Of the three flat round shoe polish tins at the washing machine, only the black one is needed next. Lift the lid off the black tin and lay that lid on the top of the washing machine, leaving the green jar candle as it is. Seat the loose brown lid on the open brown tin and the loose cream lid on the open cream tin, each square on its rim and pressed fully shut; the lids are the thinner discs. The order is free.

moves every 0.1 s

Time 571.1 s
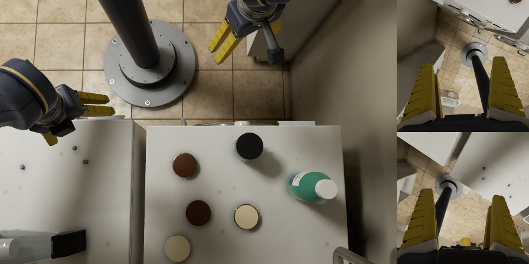C583 R431670274500600500412500452110e347624261 L522662319500600500412500452110e580606383

R500500500500500500482
R501500499
R503501497499500500500
R507503494498499499500
R510504491498499498500
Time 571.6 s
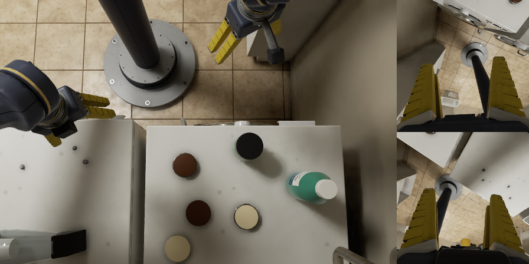C583 R432670273500600499412500452104e348624261 L522662319500600500412500452110e580606383

R514506487497499497500
R519509484496498497500
R523510481495498497500
R526511479494498496500
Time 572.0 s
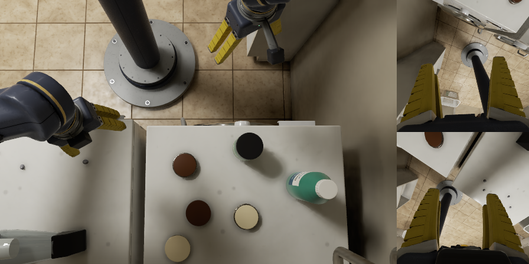C583 R441674266505600494414501450093e353626260 L522662319500600500412500452110e580606383

R528512477493497495500
R529514476493497495500
R531516474493497495500e519516497
R533518472492497495500
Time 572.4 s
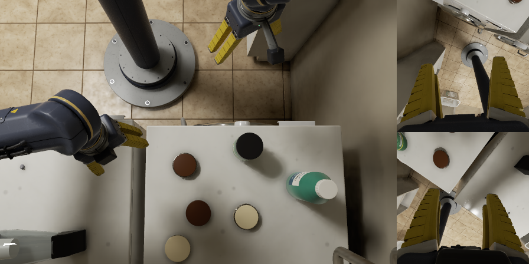C583 R454680256512598485416502446093e361631258 L522662319500600500412500452110e580606383

R533520471492497494500
R532521472492497494500e517509499
R532523472491497494500e517509499
R533523473491497494500e518509499
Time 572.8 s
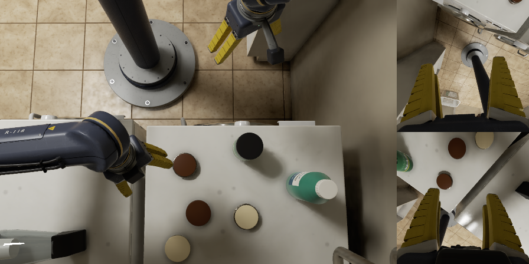C583 R468689244520595475419502442093e370636258 L522662319500600500412500452110e580606383

R532525473491496493500e518511500
R530525472492496494500e516513501
R527525473492497494500e516511501
R525524474492497494500e515514502
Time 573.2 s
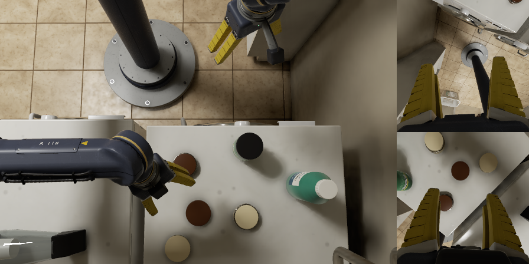C583 R482700232529589466422501437093e379640258 L522662319500600500412500452110e580606383

R523524477492497494500
R521524480493497495500
R518523482494498495500
R516520484494498496500e512511503
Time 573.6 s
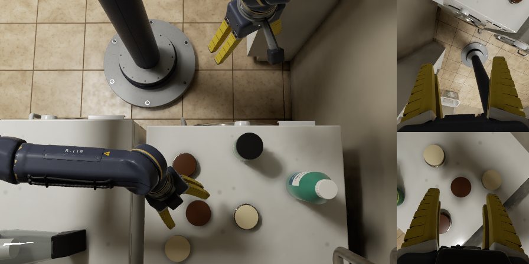C583 R491710223537584459425501434093e385648260 L522662319500600500412500452110e580606383

R513518487495498496500e511506502
R512515491496499497500
R508512494497499498500
R506508496498499498500
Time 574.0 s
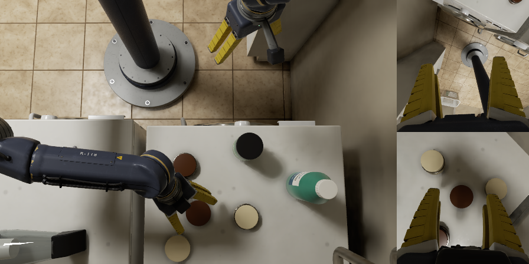C583 R496717219541580455426500433093e389652261 L522662319500600500412500452110e580606383

R504505498
hold
hold
hold
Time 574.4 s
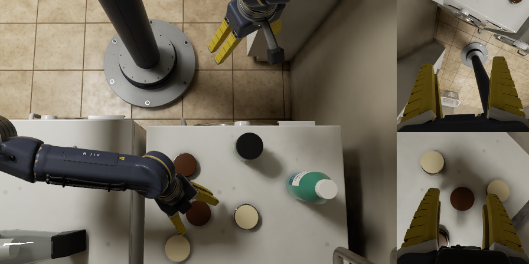C583 R497718218542579455426500432093e390653261 L522662319500600500412500452110e580606383

R500502499500500500492
R502504497
R503508496
R504511495
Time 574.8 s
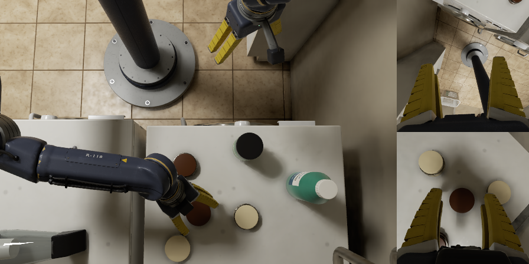C583 R498721217542579455427500432085e391654262 L522662319500600500412500452110e580606383

R505514494
R505514495
R504513496
R502512496
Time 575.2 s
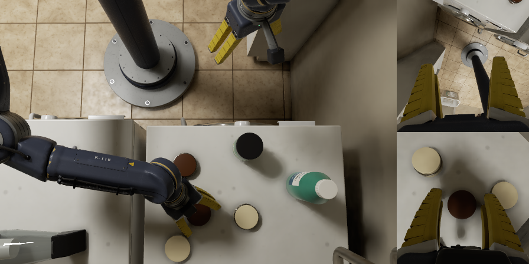C583 R500726215542579455426500432085e394658263 L522662319500600500412500452110e580606383

R501510499
R501507500
R501503501
hold
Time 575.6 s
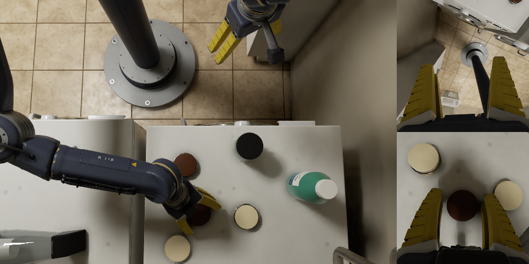C583 R500729215542579455426500432085e395660264 L522662319500600500412500452110e580606383

R500500500
hold
R500500500500500500478
hold
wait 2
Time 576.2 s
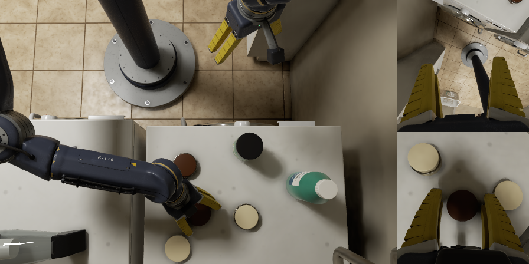C583 R500729215542579455426500432085e395660264 L522662319500600500412500452110e580606383

hold
hold
hold
R500501500
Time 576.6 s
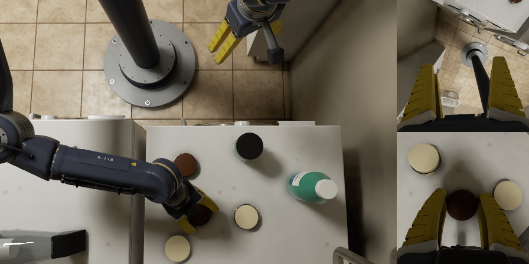C583 R500729215542579455426500432069e395659264 L522662319500600500412500452110e580606383

hold
hold
R500499500500500500493
R500496500
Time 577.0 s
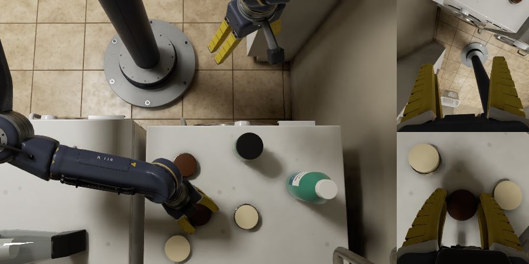C583 R500729215542579455426501432069e395659264 L522662319500600500412500452110e580606383

R500490501499500500504
R500486503500500500505
R499485505500500500514
R498488506
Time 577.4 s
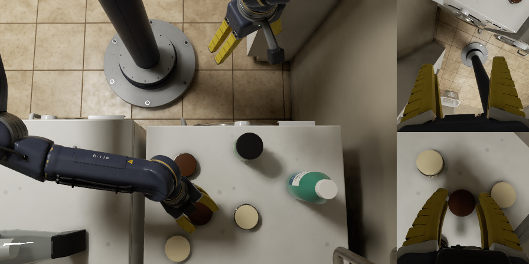C583 R500723217542579455426500432064e394656263 L522662319500600500412500452110e580606383

R499494503
hold
R500500500500500500491
hold
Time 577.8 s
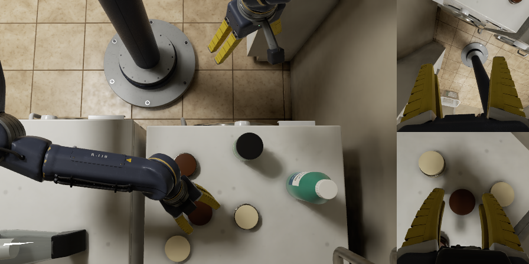C583 R500722217542579455426500432077e393655262 L522662319500600500412500452110e580606383

hold
hold
hold
R501501499500500500518
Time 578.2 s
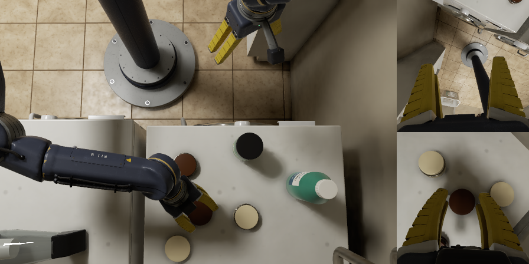C583 R500722217542579455426500432064e393655262 L522662319500600500412500452110e580606383

R501502498
R502504497
R502505497
R503507497
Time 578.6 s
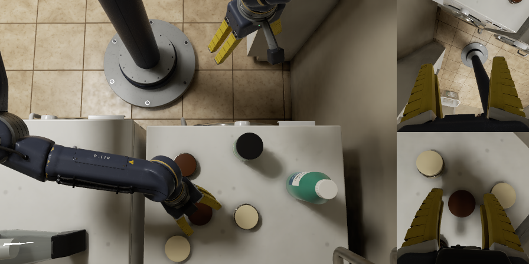C583 R500723216542579455426500432082e394656263 L522662319500600500412500452110e580606383

R503507496
R503508496
R503509498
R502509499
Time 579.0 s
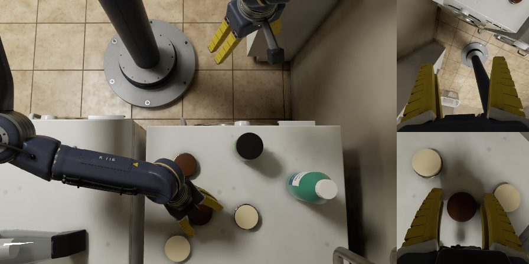C583 R502727215542579455427500432082e397658264 L522662319500600500412500452110e580606383

R500508500
R499505500
R500503500
R500502500
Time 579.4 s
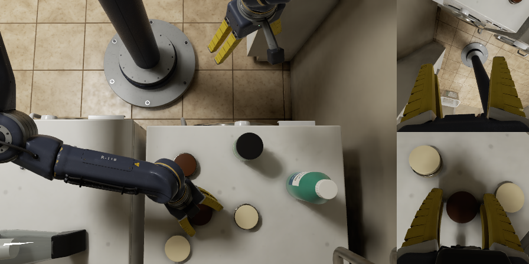C583 R502730215542579455426500432082e397660264 L522662319500600500412500452110e580606383

R500501500
hold
hold
R500501500
R500502500
R500502500
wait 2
R500502500500500500490
R500501500500500500490
R500501500500500500490
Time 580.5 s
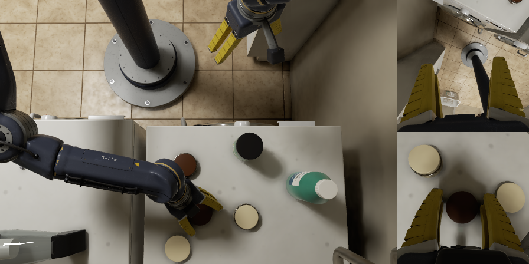C583 R502730214542579455426500432082e397660265 L522662319500600500412500452110e580606383

hold
hold
R500502500500500500490
R501502501500500500460
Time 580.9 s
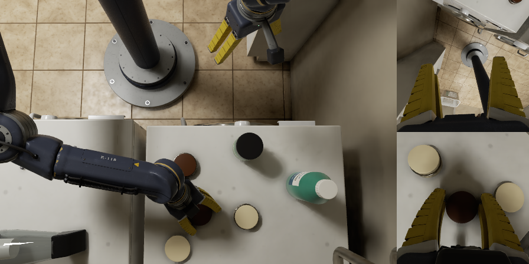C583 R501730214542579454426500432073e397660264 L522662319500600500412500452110e580606383

R501502501500500500490
R501502500500500500460
R501502500500500500490
R501502500500500500490
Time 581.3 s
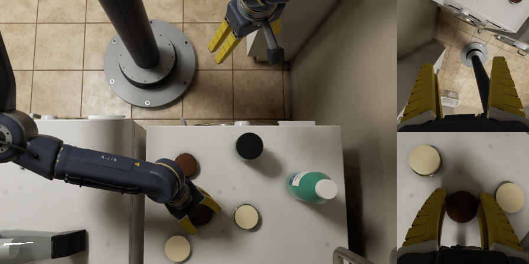C583 R502729214542578454426500432070e397660264 L522662319500600500412500452110e580606383

R500503500500500500490
hold
R500503500
hold
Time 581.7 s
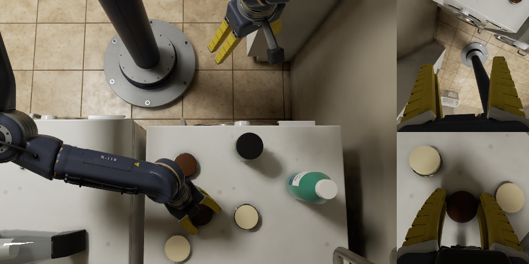C583 R502729214542578454427500432070e397660264 L522662319500600500412500452110e580606383

hold
R500502500
R500501500
R500500500
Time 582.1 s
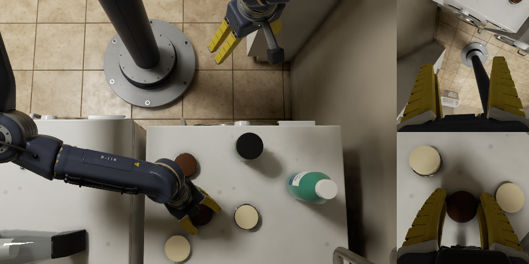C583 R502729215542578455426500432070e397660264 L522662319500600500412500452110e580606383

R500498500
R500496500
R500494500
R500495500
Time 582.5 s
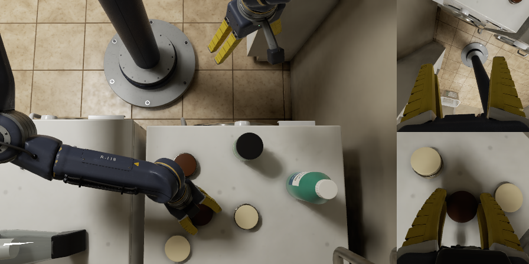C583 R502728215542578454426500432069e397659264 L522662319500600500412500452110e580606383

R500496500
R500497500
R500497499
hold
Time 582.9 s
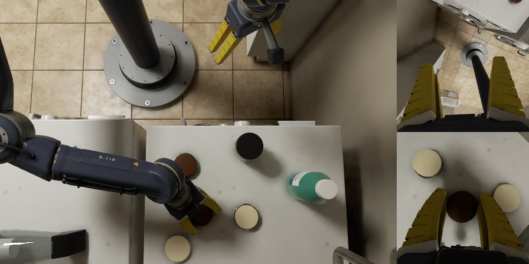C583 R502726214542578454426500432069e397658264 L522662319500600500412500452110e580606383

hold
hold
R499499502
R498496503
R497493506
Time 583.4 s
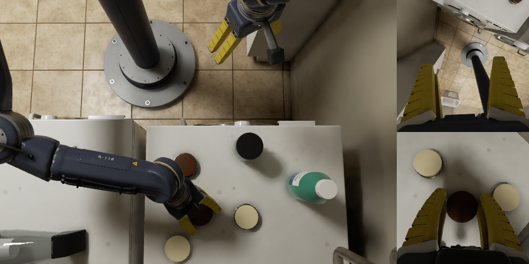C583 R501726215542578454426500432069e396657263 L522662319500600500412500452110e580606383

R496490510
R495489515
R494489518
R494492522
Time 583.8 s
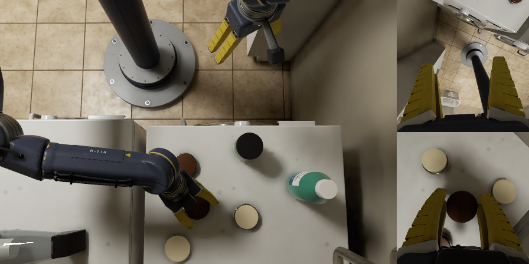C583 R499721221542578454426500432069e391654262 L522662319500600500412500452110e580606383

R494495525
R493498528
R492499529e490502499
R492501528
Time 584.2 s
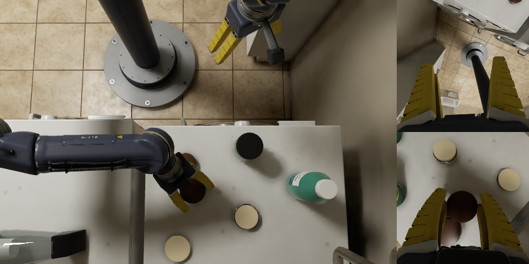C583 R496720233542578454426500432069e387653261 L522662319500600500412500452110e580606383

R492502527
R492503526
R493504524
R494505519
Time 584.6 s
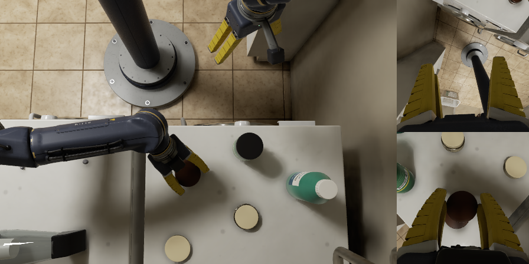C583 R492721244542578454426500432069e384654261 L522662319500600500412500452110e580606383

R495505514e500495499
R496504510e502490498
R498502507e502490498
R499500503
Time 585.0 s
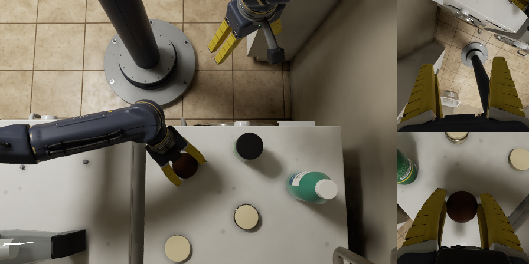C583 R490722249542578454426500432069e384651260 L522662319500600500412500452110e580606383

hold
hold
R500501500
R500502500
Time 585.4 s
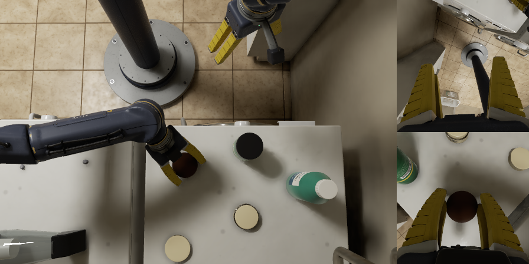C583 R490722249542578454426500432069e384651260 L522662319500600500412500452110e580606383

R499503501e502497499
R499505501e502495499
R499505500e502496499
R499506499e502498500
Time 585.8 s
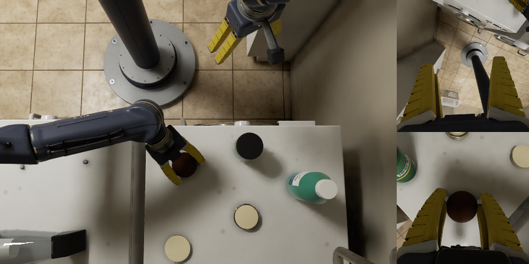C583 R490724249542578454426500432069e385650260 L522662319500600500412500452110e580606383

R500506499e503498500
R500506500e503499500
R501504500e503499500
R500503501e502499500
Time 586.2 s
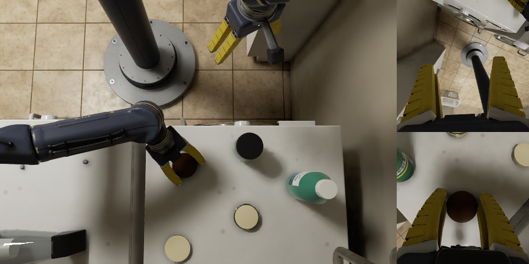C583 R490726249542578454426500432069e386649260 L522662319500600500412500452110e580606383

hold
R500503501
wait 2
R500504501
R500505500
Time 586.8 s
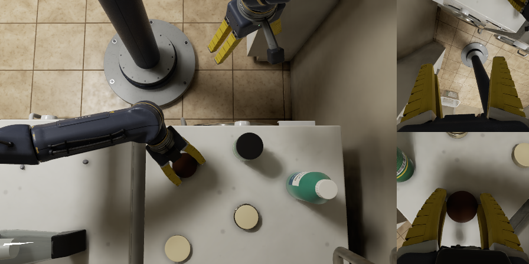C583 R490726249542578454426500432069e386649260 L522662319500600500412500452110e580606383

R500506500
R500508500
R500509499e503502501
hold
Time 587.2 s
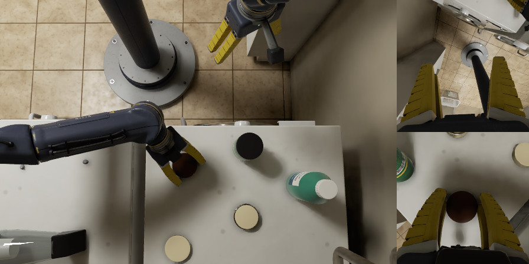C583 R490726249542578455426500432070e386648260 L522662319500600500412500452110e580606383

hold
R500508499
hold
hold
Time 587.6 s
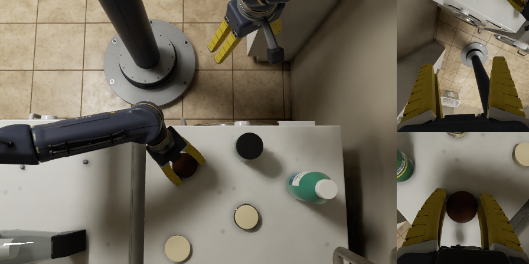C583 R490726249542578455426500432070e387648260 L522662319500600500412500452110e580606383

R500509499
R500510499
R500511499
R500512499e504503501
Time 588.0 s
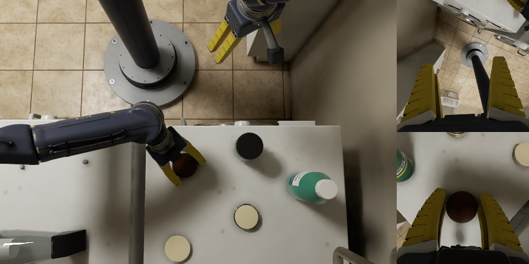C583 R490727249542578454426500432070e387648260 L522662319500600500412500452110e580606383

hold
R500512500
hold
hold
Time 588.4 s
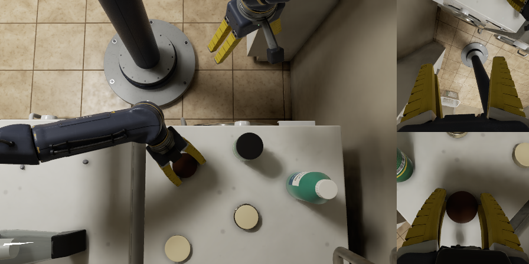C583 R490727249542578454426500432071e387647260 L522662319500600500412500452110e580606383

R500510500
R500509500
R499506500
R499504499
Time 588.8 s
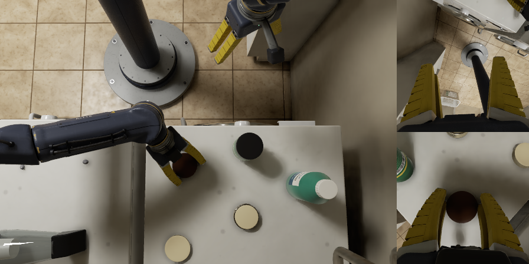C583 R490727249542578454427500432070e387647260 L522662319500600500412500452110e580606383

R499501499
R499498499
R499497499
R500496500
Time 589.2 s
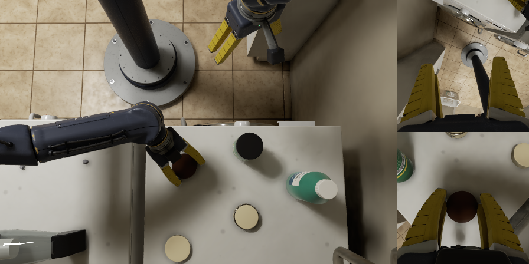C583 R490726248542578454426500432070e387646260 L522662319500600500412500452110e580606383

hold
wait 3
R500501500
R500502501
R500503501
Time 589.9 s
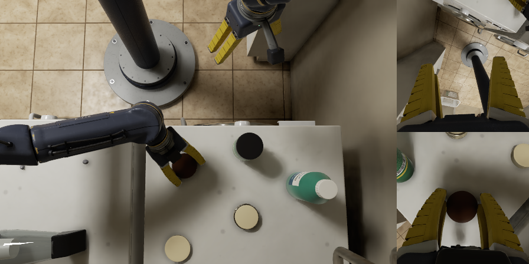C583 R490726249542578454426500432070e387646260 L522662319500600500412500452110e580606383

R500503501
R500503501
hold
hold
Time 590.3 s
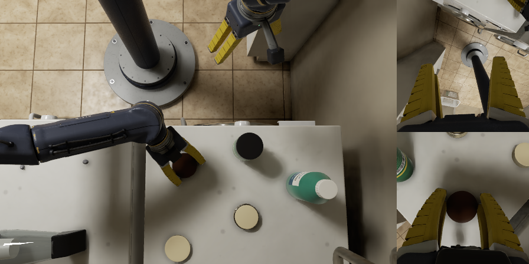C583 R490726249542578454426500432070e387647260 L522662319500600500412500452110e580606383

R500502500500500500516
hold
hold
hold
hold
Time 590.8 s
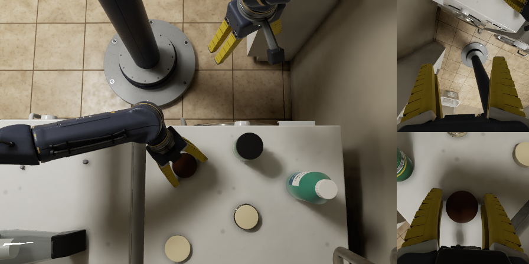C583 R490727249542578454426500432086e387647260 L522662319500600500412500452110e580606383

hold
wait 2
R499497500
R499493499
R500487497
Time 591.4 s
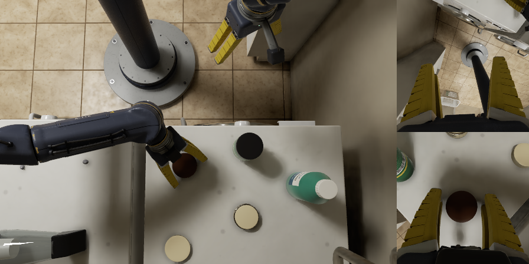C583 R490726249542578454426500432086e387646260 L522662319500600500412500452110e580606383

R500483495
R499481489
R497482482
R496484473
